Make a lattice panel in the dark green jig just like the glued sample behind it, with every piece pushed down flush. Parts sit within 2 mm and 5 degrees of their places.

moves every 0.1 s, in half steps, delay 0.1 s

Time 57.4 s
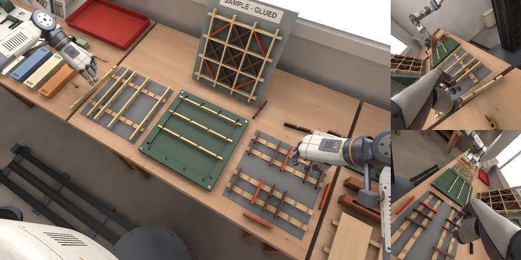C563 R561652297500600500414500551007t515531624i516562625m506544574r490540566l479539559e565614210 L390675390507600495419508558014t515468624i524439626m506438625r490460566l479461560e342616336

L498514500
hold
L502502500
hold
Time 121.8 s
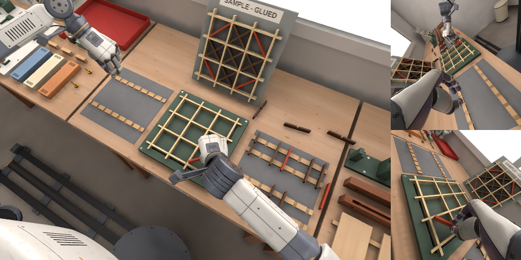C563 R498673312498600508487492599000t515539624i516554625m506544566r490540559l479539554e561630223 L420652381500600500414500550016t515469624i524438625m506438625r490460566l479461559e345608338

R500504500
hold
hold
hold
R498498500503502492500
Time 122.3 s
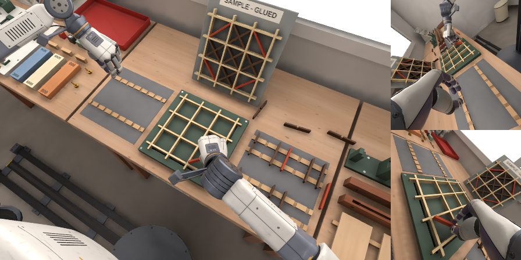C563 R498674312498600508487492599000t515539624i516554625m506544566r490540559l479539554e560630223 L420652381500600500414500550016t515469624i524438625m506438625r490460566l479461559e345608338

R498498500505502484500
R496500502505502486500
R498504500
R500506500
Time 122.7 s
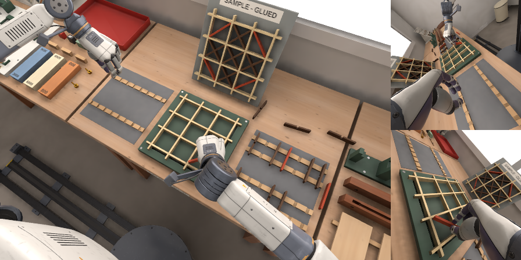C563 R498673312505599510488490599000t515539624i516554625m506544566r490540559l479539554e560631226 L419652381500600500413500550016t515469624i524438625m506438625r490460566l479461559e345608338

R500506500
R498506500
hold
R496506500
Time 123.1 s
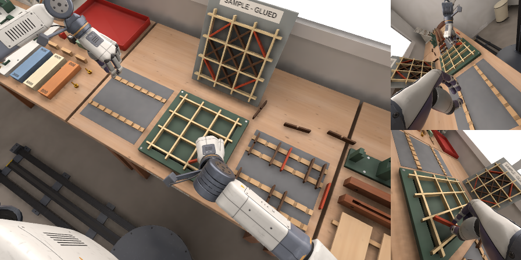C563 R498675312505599510488490599000t515539624i516554625m506544566r490540559l479539554e560631226 L420652381500600500414500550016t515469624i524438625m506438625r490460566l479461559e345608338

R498508500
R502508500500500504500
R504506500497500508500
R504504500
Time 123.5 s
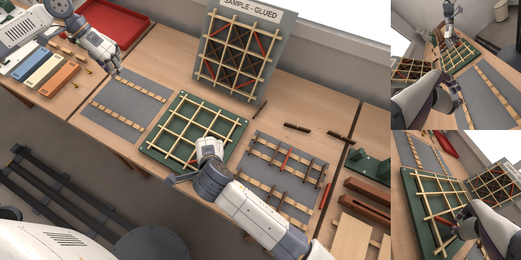C563 R498676312504599510488490599000t515539624i516555625m506544566r490540559l479539554e560632225 L420652381500600500414500550016t515469624i524438625m506438625r490460566l479461559e345608338

hold
hold
hold
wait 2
R502506500500500504500
